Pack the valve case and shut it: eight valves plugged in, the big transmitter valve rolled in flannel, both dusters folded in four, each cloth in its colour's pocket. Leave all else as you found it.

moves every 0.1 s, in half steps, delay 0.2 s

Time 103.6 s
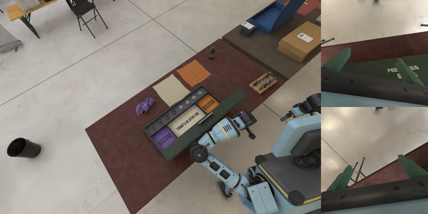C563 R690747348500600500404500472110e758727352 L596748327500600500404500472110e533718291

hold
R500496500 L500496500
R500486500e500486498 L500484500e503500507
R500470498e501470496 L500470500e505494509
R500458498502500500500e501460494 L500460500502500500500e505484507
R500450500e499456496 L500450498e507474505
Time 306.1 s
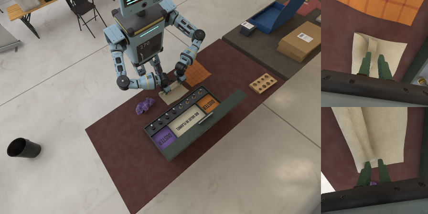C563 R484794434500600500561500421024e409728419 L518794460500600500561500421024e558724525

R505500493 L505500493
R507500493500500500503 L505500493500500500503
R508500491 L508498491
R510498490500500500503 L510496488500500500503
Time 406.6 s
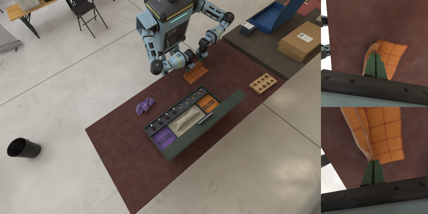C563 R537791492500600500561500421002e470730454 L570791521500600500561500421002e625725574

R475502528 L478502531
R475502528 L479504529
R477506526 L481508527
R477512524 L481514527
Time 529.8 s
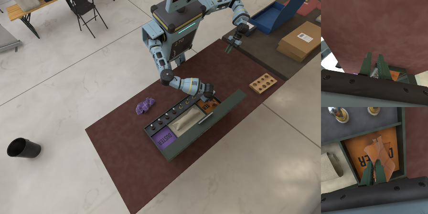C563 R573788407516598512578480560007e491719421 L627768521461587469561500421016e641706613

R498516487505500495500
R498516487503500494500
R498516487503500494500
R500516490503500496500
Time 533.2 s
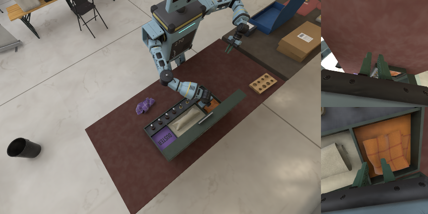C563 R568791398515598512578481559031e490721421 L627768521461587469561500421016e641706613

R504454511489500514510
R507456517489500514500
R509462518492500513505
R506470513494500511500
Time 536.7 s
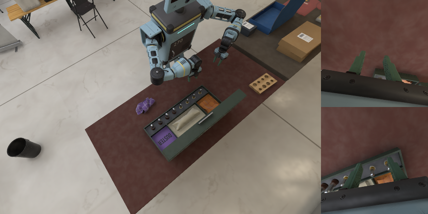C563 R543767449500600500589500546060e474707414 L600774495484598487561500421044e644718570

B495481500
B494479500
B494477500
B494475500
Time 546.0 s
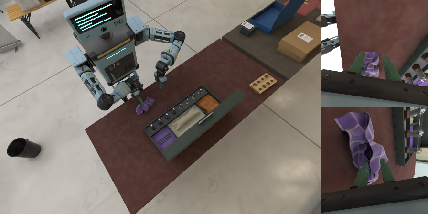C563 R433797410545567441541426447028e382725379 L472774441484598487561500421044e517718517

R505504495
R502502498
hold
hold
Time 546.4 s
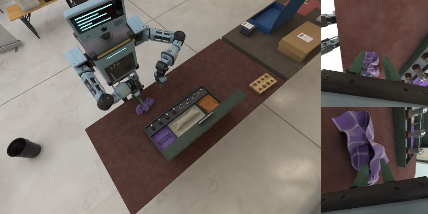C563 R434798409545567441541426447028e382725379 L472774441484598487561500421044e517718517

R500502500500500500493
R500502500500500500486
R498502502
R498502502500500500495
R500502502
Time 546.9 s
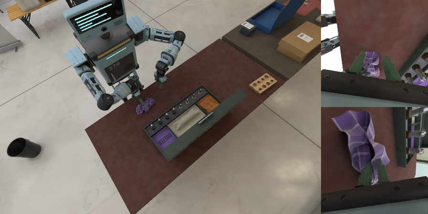C563 R434798409545567441541426447014e382726379 L472774441484598487561500421044e517718517

R500502502500500500495
hold
hold
R500500502
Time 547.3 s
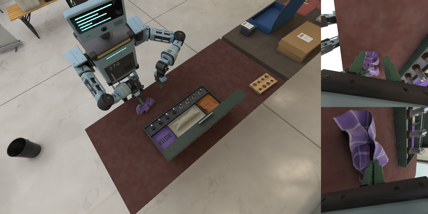C563 R434799409545567441541426447002e382726379 L472774441484598487561500421044e517718517

hold
hold
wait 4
R500496500
R498492498502500500500
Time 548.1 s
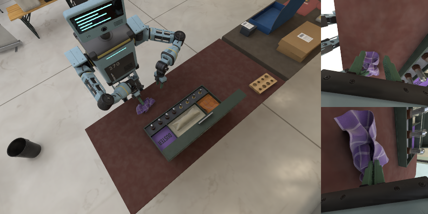C563 R433799410545567441541426447002e382726379 L472774441484598487561500421044e517718517

R498486498504500503500
R498482500504500503500
R498482500504500503500
R498482500505500505500
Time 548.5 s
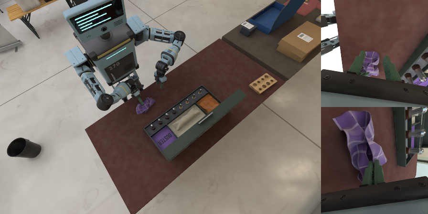C563 R433797409545568442542427446002e381725378 L472774441484598487561500421044e517718517

R498480500509500508500
R498478500512502510500
R498478498516502513500
R499478496518500513500
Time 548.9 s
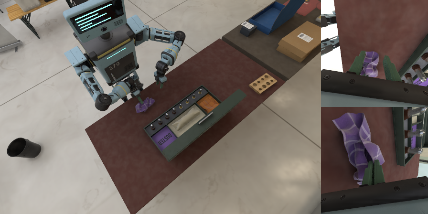C563 R433792410542573446545432442002e380721376 L472774441484598487561500421044e517718517

R499476494520500514500
R501474492520500516500
R501474492520500516500
R502474490518500513500
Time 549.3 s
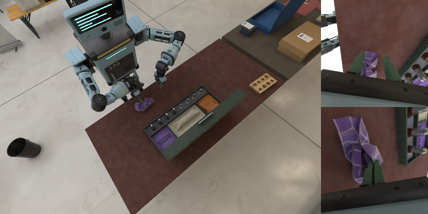C563 R433787408533584457551445434002e376715372 L472774441484598487561500421044e517718517

R502472490518500513500
R502472488518500513500
R502472490516500513500e484470489
R502474490514500511500e487472492
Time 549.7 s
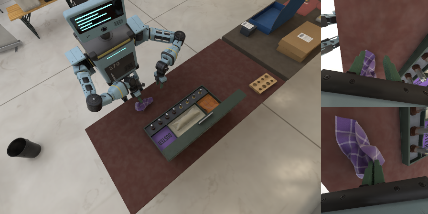C563 R433781407524592469556461427002e372709368 L472774441484598487561500421044e517718517

R501478492513500508500
R501484494509500508500
R501492496505500505500
hold
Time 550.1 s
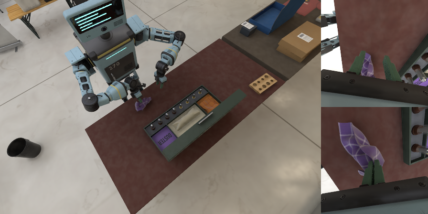C563 R433776405517596478559473424002e369704367 L472774441484598487561500421044e517718517

hold
R500500500
hold
hold
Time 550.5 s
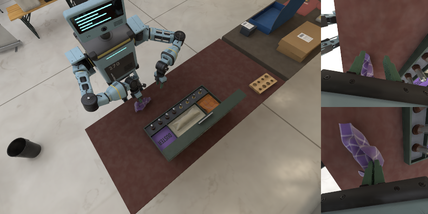C563 R433776404515597480559475423002e368703366 L472774441484598487561500421044e517718517

hold
hold
R498490498502500500500 L499498496497500504500
R499478496504500503500 L497498493492500509505
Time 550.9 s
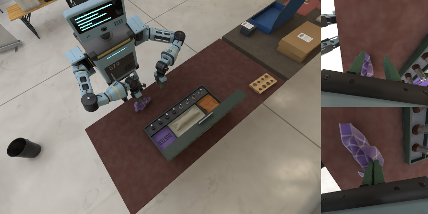C563 R433776404515597480559475423002e368703366 L472774441484598487561500421044e517718517

R499466494505500505500 L493496491489500514500
R497460493507500505500 L492496486486500520500
R497454491507500505500 L491494484484500522500
R497454491507500505500 L491494484484500522500
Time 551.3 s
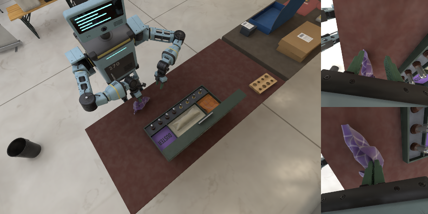C563 R433770403513598483560478423002e367701366 L471773439476595481561500421049e517719519

R497454491507500507500 L491492484484500522500
R497454491507500507500 L490494486484500522500
R495452493507500505500 L491494484482500521500
R495454493507500505500 L491494484482500521500
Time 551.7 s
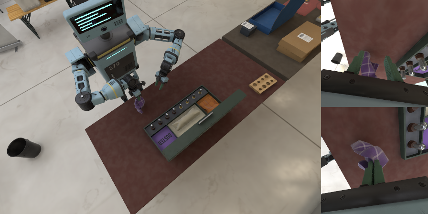C563 R432759401508599488561486422002e364695365 L469772436460586469561500421049e516721526

R493454493509500506500 L490494486484500522500
R495456493509500508500 L491496484484500522505
R495454493505500505500 L491496484484500520500
R495454493503500505500e492470501 L490494486484500520500
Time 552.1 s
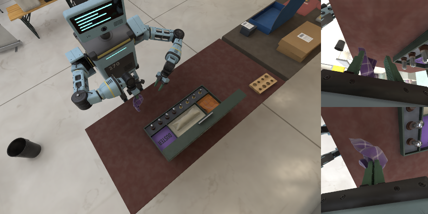C563 R431750400505600494561492421002e362692364 L467771433448576460561500421049e515723529

R493452493504500503500 L490494486484500522500
R495454493 L490494486484500522500
R495454493502500502500 L491496484484500522500
R495452493502500502500 L489494484482500521500
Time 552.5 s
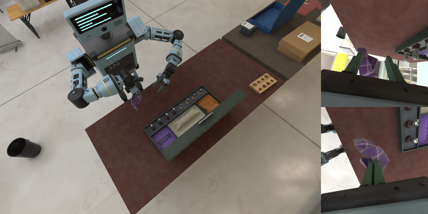C563 R430740398503600497561496421002e361686364 L465769429438562452561500421054e514726531

R495452493 L488496486484500522500e489522502
R493452493502500502500 L490494486484500522500
R492452490 L491494484484500522500
R491454492504500503500 L488496486484500522505
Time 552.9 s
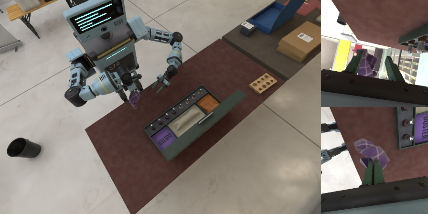C563 R429729397502600498561497421002e359681365 L463768426429545446561500421054e511732532

R493452493 L488494486484498520500
R495456493 L490494486484500520497
R495464495502500502500 L494496489487500516500
R497472495 L495496493492500513500
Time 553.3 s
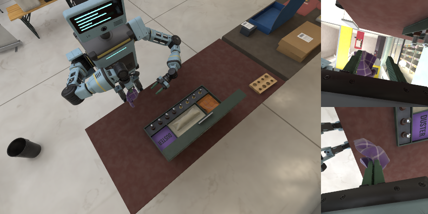C563 R427719395500600499561499421002e357677366 L461767423424526441561500421059e508739531

R498486498 L496496497495500507500
hold
R500500500 L500502500
hold
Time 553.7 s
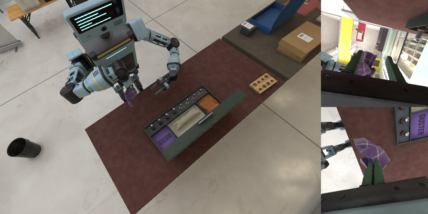C563 R427714394499600500561500421002e357674366 L460766422422517440561500421056e505744531

hold
hold
hold
hold
hold
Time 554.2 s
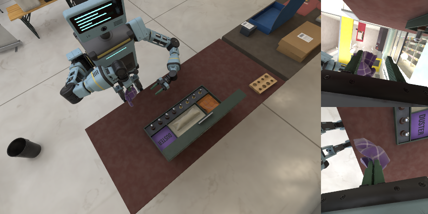C563 R427714394499600500561500421002e357674366 L460766422422517440561500421056e504745531

hold
R500500500500506500500 L498496500500496498500
R500500500500512500500 L496494499502494498500
R500500500500518500500 L494492499502492500500
R500500500500522500500 L494488497500492500503
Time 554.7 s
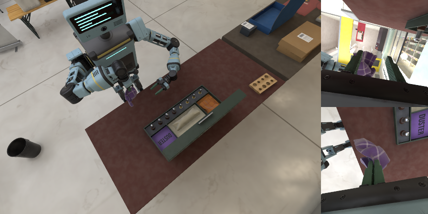C563 R427714394499600500560500420002e357674366 L460766421423517439562499421056e505744531

R500500500500524500500 L492486497500490498500
R500500500500526500500 L492484497502488498496
R500500500500526500500 L490484496502486498500
R500500500500526500500 L490482496502486498500
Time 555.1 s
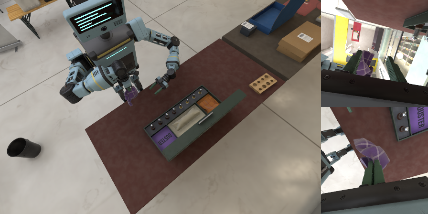C563 R427714394500600500547500412002e357673366 L458764421427518434567500425059e505743533

R500500500500526500500e496492501 L492482497502486498500
R500500500500526500500 L492482497502486498500
R500500500500524500500 L490484498502488500500e514472502
R500500500500524500500 L492482499500488498503
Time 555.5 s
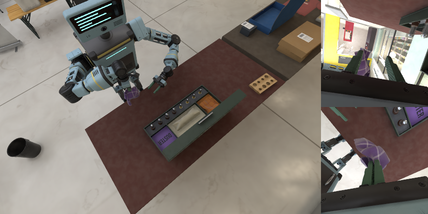C563 R427714394500600500526500404002e356672367 L456760420435521427575500434055e508738535

R500500500500524500500 L492482497502486498500
R500502500500524500500 L490484496502486498497
R500500500500522500500 L489484496500490498500
R500500500500520500500 L490486496500492500500
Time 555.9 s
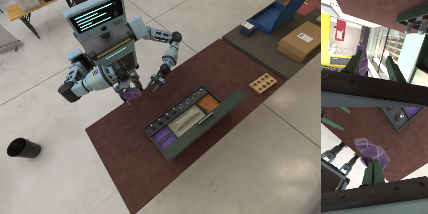C563 R427714394499600500511500401002e356671367 L455757420442522422581501441058e510732535

R500500500500518500500 L494486499502492500500
R500500500500518500500 L490482500500492502500
R500500500500518500500 L492486499500490500500e523404449
R500500500500520500500 L498490500503488496500e515412450
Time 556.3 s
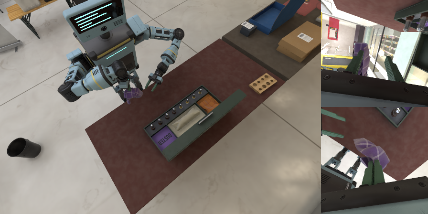C563 R427714394499600500495500400002e356670367 L452753419448523418585501447052e516719530

R500500500500524500500e495488503 L500486500505486497503
R500498502500526498500 L496486499505486497500
R500498502500524498500 L494488499502490498495
R498502500500522500500 L494492499502492498500
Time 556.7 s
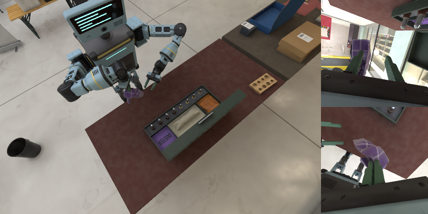C563 R427714394500600500477500403002e355668368 L451749419457524413590501456055e519699519

R500500498500518500500 L496494497502492498500
R500500500500510500500 L498494498
R500500500500504500500 L498498500500498500500
hold
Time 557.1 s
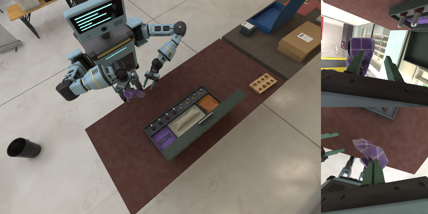C563 R427714394500600500464500407002e355668368 L451748418462526411592500461051e519696515

hold
hold
hold
hold
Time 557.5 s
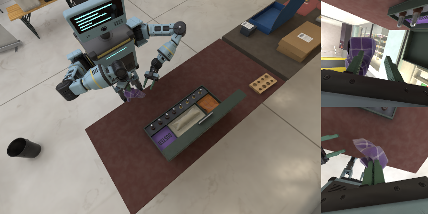C563 R427714394500600500462500407002e355668368 L450747418463526411593500462051e519696515

hold
hold
hold
hold
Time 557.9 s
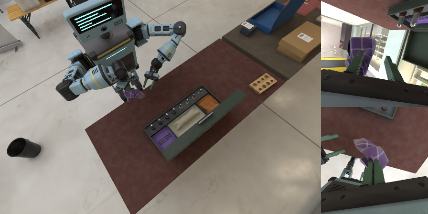C563 R427714394500600500462500407002e355668368 L450747418463526411592500462051e519696515

hold
hold
hold
hold
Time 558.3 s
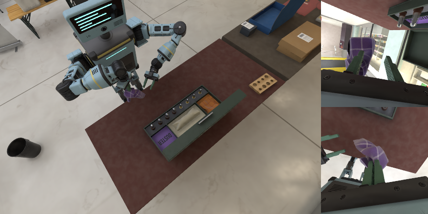C563 R427714394500600500462500407002e355668368 L450747418463526411592500462051e519696515

hold
hold
L497502493500500500503
L493504484500500500493
L488506476
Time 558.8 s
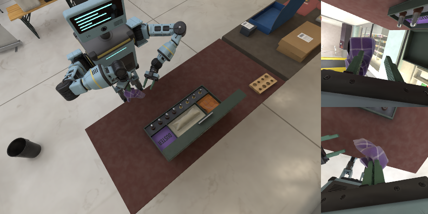C563 R427714394500600500462500407002e355668368 L450747418463526411593500462051e519696515

L487508469500500500494
L487510469
L486508473500500500497
L490506478
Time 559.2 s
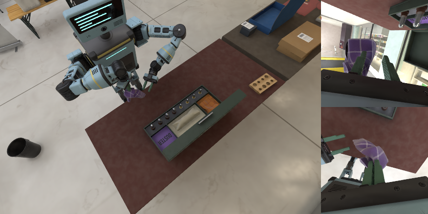C563 R427714394500600500462500407002e355668368 L448749413463526411592500462039e518696508

L491506480500500500496
L491506480
L491504482
L495504485
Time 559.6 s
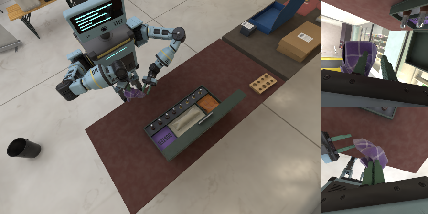C563 R427714394500600500462500407002e355668368 L445751407463526411592500462032e516697499

L496502489
hold
L500500500500500500503
hold
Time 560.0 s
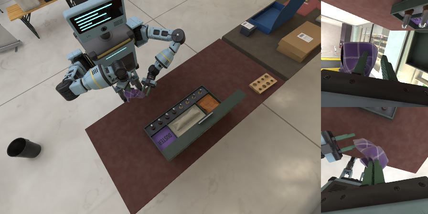C563 R427714394500600500462500407002e355668368 L444751405463526411592500462032e515698497

L500502500500500500495
hold
hold
hold
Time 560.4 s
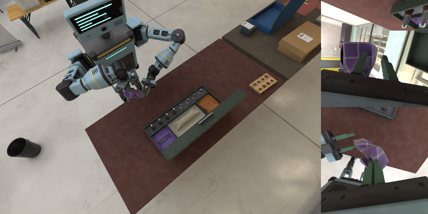C563 R427714394500600500462500407002e355668368 L444751405463526411592500462030e515698497

L500500500500500500490
hold
hold
hold
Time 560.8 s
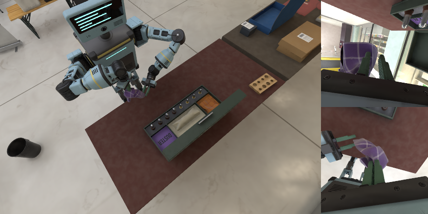C563 R427714394500600500462500407002e355668368 L444751405463526411592500462020e515698497

L500500500500500500490
hold
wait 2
L500500500500500500490
hold
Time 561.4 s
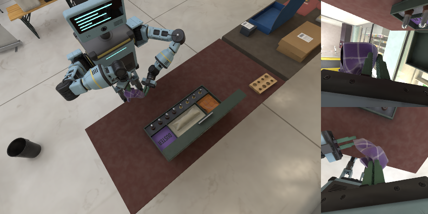C563 R427714394500600500462500407002e355668368 L444751405463526411592500462010e515698497

hold
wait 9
R498502498500496498500 L504496503502502498500
R496504497499490496500 L507492507507504495500
R493506495497484493500 L510488512513506494500
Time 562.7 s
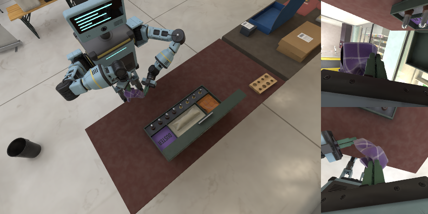C563 R427714394500600500462500407002e355668368 L444751405463526411592500462002e515698497

R491508494497478491500 L514484515516508493500
R489512492499476492500 L516482515516510491500
R490514490499478492500 L516480515518510491500
R489512492497476491500 L514480513518510491500
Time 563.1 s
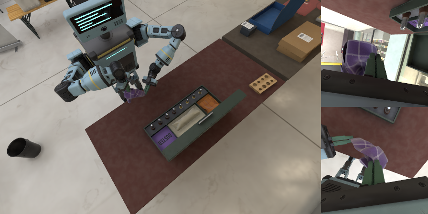C563 R425716393505600499473500404002e351670366 L446749407461534415591500458002e515689499

R491512492498476489500 L510480512518510489500
R491514494500478488500 L508480510518510489500
R491516494500480486500 L505480507520510489500e467422492
R493516495501480484500 L503482505518510489500e463424490
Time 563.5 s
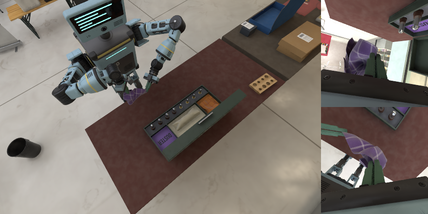C563 R423718392512599499491500400002e346674364 L449744410457548423587499451002e513673501

R493516493503480482500 L501480504518510489500e460430487
R491516492503482482500 L501478504517510487500
R491522492503482482500 L502480502517510487500
R491522494503482482500 L500480502517510487500
